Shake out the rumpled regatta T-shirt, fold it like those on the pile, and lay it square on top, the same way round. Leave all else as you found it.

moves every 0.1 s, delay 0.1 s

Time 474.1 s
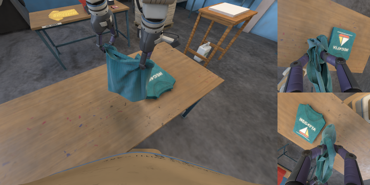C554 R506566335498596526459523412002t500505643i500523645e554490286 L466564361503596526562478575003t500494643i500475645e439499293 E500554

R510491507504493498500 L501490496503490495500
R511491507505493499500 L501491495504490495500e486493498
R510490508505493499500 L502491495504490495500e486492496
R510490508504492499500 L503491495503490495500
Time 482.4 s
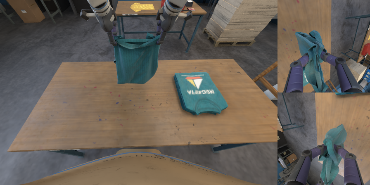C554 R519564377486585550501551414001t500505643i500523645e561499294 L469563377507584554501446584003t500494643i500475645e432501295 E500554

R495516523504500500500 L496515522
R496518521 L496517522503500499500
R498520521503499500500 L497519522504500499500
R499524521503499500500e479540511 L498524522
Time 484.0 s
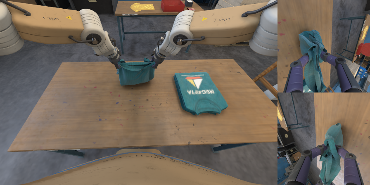C554 R519600375485577562501563423001t500505643i500523645e571522303 L468599376506575566500434575003t500494643i500475645e423520303 E500554

R501515469502500500500 L501514469502500501500
R501516469 L500515469502500500500
R501518470502500500500 L500515470502500500500
R501518472502500500500e501507501 L500516471502500500500
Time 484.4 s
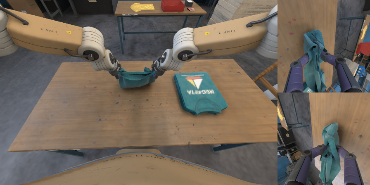C554 R519607363485575565501565424001t500505643i500522645e575524303 L468605364506573568500432573003t500494643i500475645e421522303 E500554

R501519473 L500517471
R500519474501500500500 L500520472501500500500
R500521473502500500500 L501523471502500500500
R500522474 L502524471
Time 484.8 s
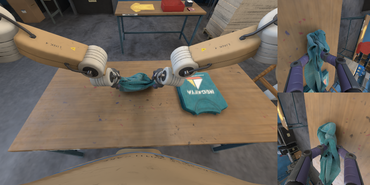C554 R519616353485573567500567426001t500505643i500522645e574529304 L469614352506571570500430572003t500494643i500475645e422527304 E500554

R500522475502500499500 L502523473502500500500
R500519479 L500520478e511515502
R500513484501500500500 L500514485501500501500e510511500
R500507491 L500507491
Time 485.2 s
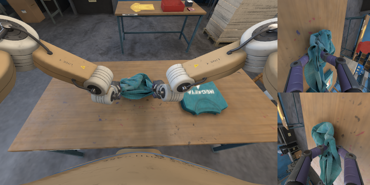C554 R519624345485572568501569427001t500505643i500522645e572535304 L469623344506570571501429570003t500494643i500475645e426534305 E500554

hold
hold
L500499499
R500498498501500500500
hold
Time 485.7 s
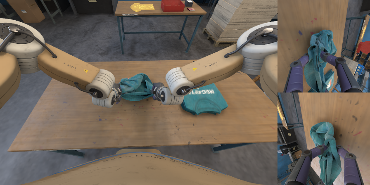C554 R519625344485571568501569428001t500505643i500522645e571536305 L469624343506570571501429570003t500494643i500475645e427535305 E500554

hold
L500498498501500499500
R500498499
hold
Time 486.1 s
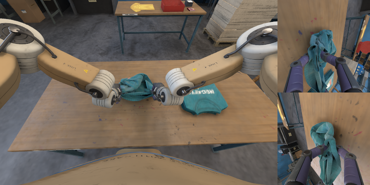C554 R519625344485571569501569428001t500505643i500522645e571536305 L469624343506570572500428570003t500494643i500475645e427535305 E500554

hold
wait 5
Le488513500
Le477528498
Le472538496
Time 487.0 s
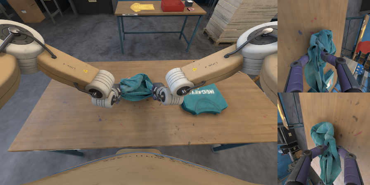C554 R519625344485571569501569428001t500505643i500522645e571536305 L469623343506570571500428570003t500494643i500475645e422540305 E500554

Le476540492
Le479541490
Le483542487
Le487540485
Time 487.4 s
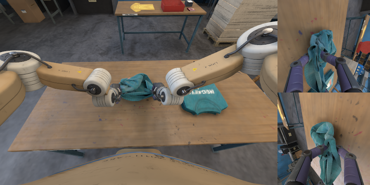C554 R519625344485571569501569428001t500505643i500522645e571536304 L469624343506570571500429570003t500494643i500475645e414557301 E500554

L501498498e491538484
Le494538481
Le496537480
Le498535478
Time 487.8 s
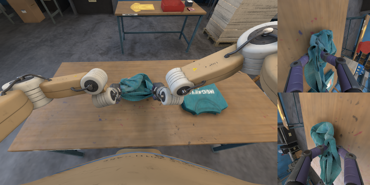C554 R519625344485571569501569428001t500505643i500522645e571536305 L469624343506570571500429570003t500494643i500475645e411573294 E500554

Le500532478
Le501530477
R501501496 L500499496e498520481
R501505491 L500503491e493510489
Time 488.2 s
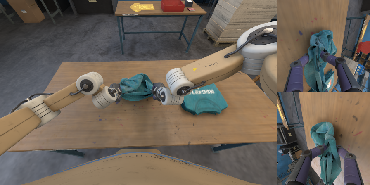C554 R519625344485571569501569428001t500505643i500522645e571536305 L469624344506570571500429570003t500494643i500475645e412586284 E500554

R500511484 L501508485e488500496
R499516479501500500500 L502514478502500500500e484492501
R499519475 L502518474
R501520474501500500500 L503519474
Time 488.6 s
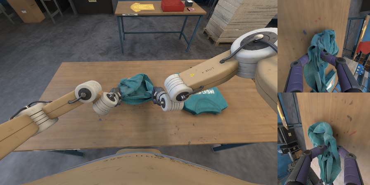C554 R519630338485571569501570428001t500505643i500522645e569543305 L469630337506569572500428569003t500494643i500475645e407585283 E500554

R501520474 L503519475501500499500
R501520474 L503520475
R501520475 L502522475
R500521474 L502523475
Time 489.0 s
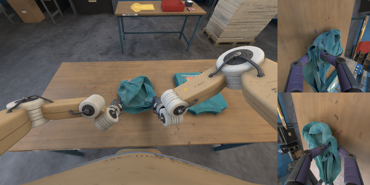C554 R519639328485571569501570429001t500505643i500522645e567554303 L470638327506568573500426568003t500494643i500475645e408579289 E500554

R500521474 L500522475
R500519475 L499520473
R500517477 L500517474
R500514480 L500513479
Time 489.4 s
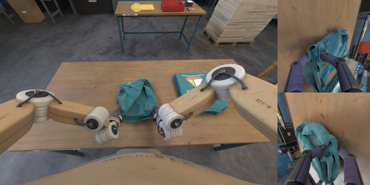C554 R519649318485571569501570429001t500505643i500522645e565565299 L470648317506568573500427568003t500494643i500475645e413578291 E500554

R500510485 L500508486
R500503492 L500503493
hold
hold
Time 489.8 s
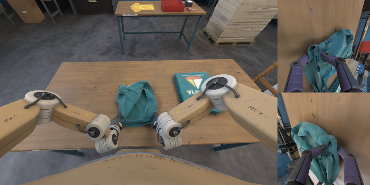C554 R519652313485571569501570429001t500505643i500522645e565569297 L470651312506568573500427568003t500494643i500475645e415580291 E500554

hold
hold
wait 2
B493500501
B480500501
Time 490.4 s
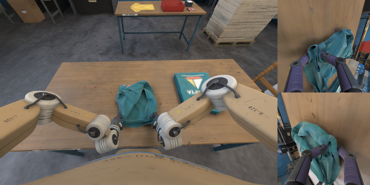C554 R519653313485571569501570429001t500505643i500522645e565569296 L470651312506568573500427569003t500494643i500475645e415580289 E500554

B466500500
B453500500
B444500500
L500498499 B440500500
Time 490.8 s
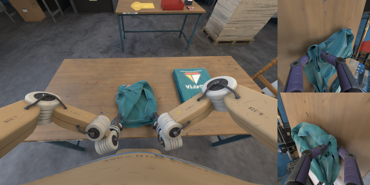C554 R519652312485570569501570429001t500505643i500522645e565570296 L470651311506568573500427568003t500494643i500475645e414580290 E500554

B441500500
B445500500
B454500500
B467500500
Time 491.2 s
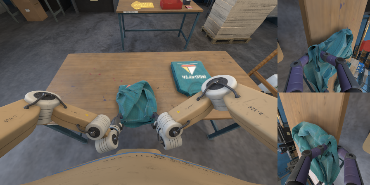C553 R519652314485570569501570429001t500505643i500522645e565569299 L470651313506568573500427568003t500494643i500475645e415579292 E500554

B483500500
hold
hold
hold
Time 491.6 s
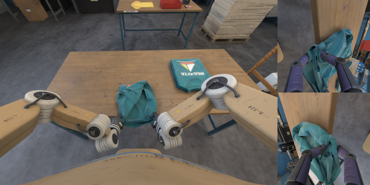C554 R519652313485571569501570429001t500505643i500522645e564569298 L470651313506568573500427568003t500494643i500475645e415579291 E500554

R500498497
hold
hold
hold
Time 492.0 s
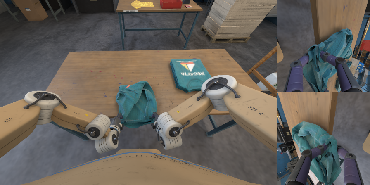C554 R519652313485571569501570429001t500505643i500522645e565569298 L470651312506568573500427568003t500494643i500475645e415580291 E500554

hold
Rt500510492i500475490
Rt500486501i500493498
Rt500464503i500511501
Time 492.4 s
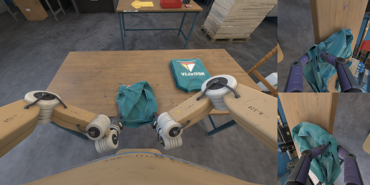C554 R519652313485571569501570429003t500501643i500520645e565569298 L470651312506568573500427568003t500494643i500475645e415580291 E500554

Rt500460503i500518502
Rt500469501i500520503
Rt500487499i500510501
hold
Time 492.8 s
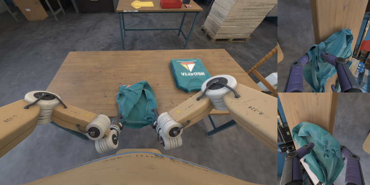C554 R519652313485571569501570429060t500461646i500538647e565569298 L470651312506568573500427568003t500494643i500475645e415580291 E500554

hold
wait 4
Re507500500
Re517502499
Re522502499
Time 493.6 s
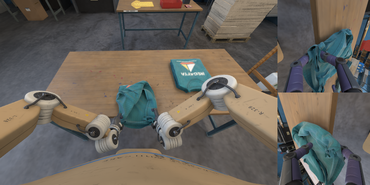C554 R519652313486571569501570429060t500461646i500538647e568571297 L470651312506568573500427568003t500494643i500475645e415580291 E500554

Re519500499
R500498498e516498500
Re512497500
Re510497500
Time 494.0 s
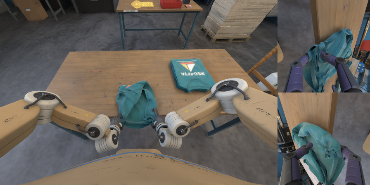C554 R519652313486571569501570429060t500461646i500538647e576572296 L470651312506568573500427568003t500494643i500475645e414580291 E500554

hold
Re506499499
hold
Re505504497
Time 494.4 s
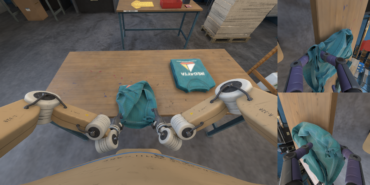C554 R519653313486571569501570429060t500461646i500538647e579572295 L470651312506568573500427568003t500494643i500475645e415579291 E500554

Re504506496
Re503510494
Re501510493
Re500513491
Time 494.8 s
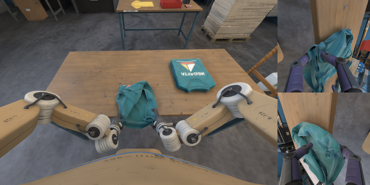C554 R519652313486571569501570428060t500461646i500538647e580576292 L470651312506568573500427568003t500494643i500475645e414579291 E500554

Re500515490
Re501518487
R501499499e502517486
R511498498e506507493
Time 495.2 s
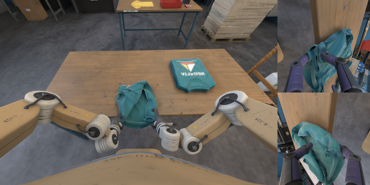C554 R519652313485571569501569428060t500461646i500538647e581583287 L470651312506568573500427568003t500494643i500475645e415579291 E500554

R523498498
R532497500
R535496502e533494493
R530493502499498498500e545495485
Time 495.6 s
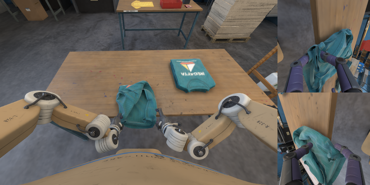C554 R529652313485571569501570429060t500461646i500538647e589580287 L470651312506568573500427568003t500494643i500475645e415579291 E500554

R522490502498496497500e548492482
R513486504497495497500
R506483504497495497500
R502481503497495497500
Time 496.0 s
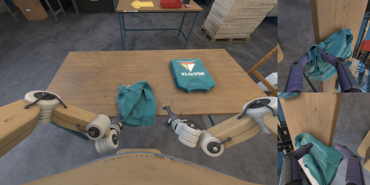C554 R537648315484574566507567426060t500461646i500538647e605576281 L470651312506568573500427568003t500494643i500475645e414579291 E500554

R501481502497495497500
R502481502497495497500
R499483502498495498500
R502487502498496498500e496521480
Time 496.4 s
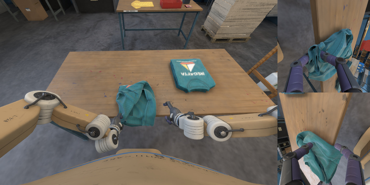C554 R537640317483577562515564425060t500461646i500538647e613578271 L470651312506568573500427568003t500494643i500475645e414579291 E500554

R500488504497496497500e485523493
R503489504497496497500e478515504
R501489505497496497500e478501519
R499487507496495496500e481484535
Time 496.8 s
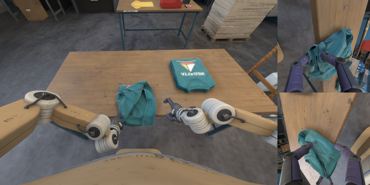C554 R538635318481579558521561424060t500461646i500538647e607584272 L470651312506568573500427568003t500494643i500475645e414580291 E500554

R495480514493492495500e483461549
R491475521490490494500e484449551
R484473525489488494500e481448544
R479474526490488495500e479453536
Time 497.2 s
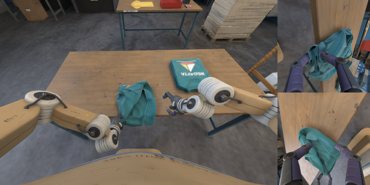C554 R536628325480586548534552421060t500461646i500538647e601567289 L470651312506568573500427568003t500494643i500475645e415579291 E500554

R480480522492490496500e480463526
R485486517494493497500e484474517
R492492508e491487508
hold
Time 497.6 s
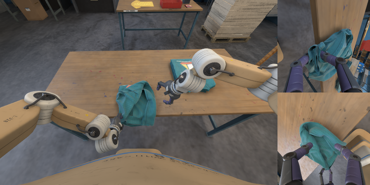C554 R529621333479591536546541421060t500461646i500538647e594555297 L470651312506568573500427568003t500494643i500475645e414580290 E500554

R500499499
hold
hold
hold
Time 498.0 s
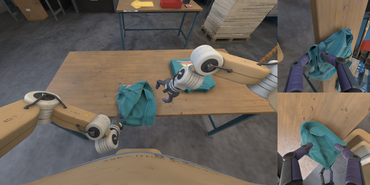C554 R528621333479591536546541421060t500461646i500538647e594555297 L470651312506568573500427568003t500494643i500475645e414580290 E500554

L501499499 B499500501
L502498500500501500500 B499500504
L504498500 B500500506
L505499501500502500500 B500500508
L506499502500502500500 B499501510
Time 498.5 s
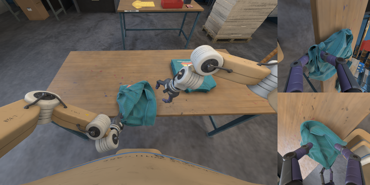C554 R528621333479591536546541421060t500461646i500538647e594555298 L471651312507568573501427568003t500494643i500475645e415579291 E500554

L507498502500503500500 B499501513
L508498502500503500500 B499500515
L510499503500503500500 B499500516
L512499503500504500500 B499501518
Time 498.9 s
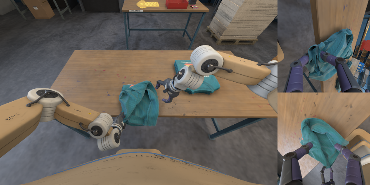C554 R528621333479591536546541421060t500461646i500538647e594555298 L475651314510568572504427568003t500494643i500475645e418577292 E500554

L512498503500504500500 B499501520
L513498503500504499500 B499501521
L513498502500504499500 B499501522
L514498502500505500500 B499501523
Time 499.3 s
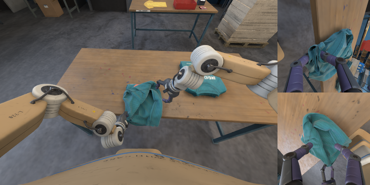C554 R528621333479591536546541421060t500461646i500538647e594555298 L480651315514568572507427568003t500494643i500475645e423574295 E500554

L515499502500505500500 B498501524
L515499503500505500500 B498501524
L516498502500505500500 B498501526
L515498502500505500500 B499501525
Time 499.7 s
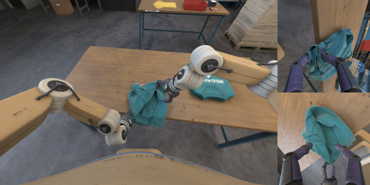C554 R528621333479591536546541421060t500461646i500538647e593555298 L487651317519568571512427567003t500494643i500475645e429570296 E500554

L515498502500505500500 B499501524
L515498501500505500500 B499500524
L514498501500505500500 B498500524
L514499500500504499500 B498501523
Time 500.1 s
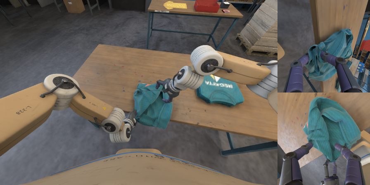C554 R528621333479591536546541421060t500461646i500538647e594555298 L493651318524568569517427566003t500494643i500475645e435567297 E500554

L514498500500504499500 B499501522
L512498500500504500500 B499501520
L511499500500504500500 B499501519
L510499499500504500500 B499501517
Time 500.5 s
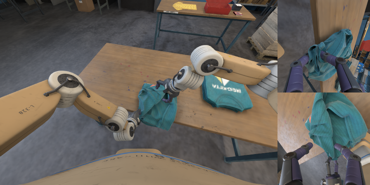C554 R528621333479591536546541421060t500461646i500538647e593555298 L499651318528568568521427565003t500494643i500475645e439565298 E500554

L509498499500503500500 B499500515
L508498500500503500500 B499500514
L507498499 B499500512
L505498499500502500500 B500501509
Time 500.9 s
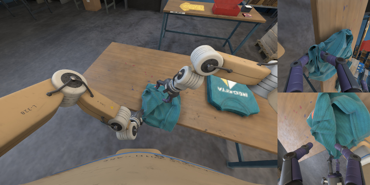C554 R528621333479591536546541421060t500461646i500538647e594555297 L504651319531568566524427564003t500494643i500475645e442564298 E500554

L503499499 B500501507
L502499500 B500500505
hold
hold
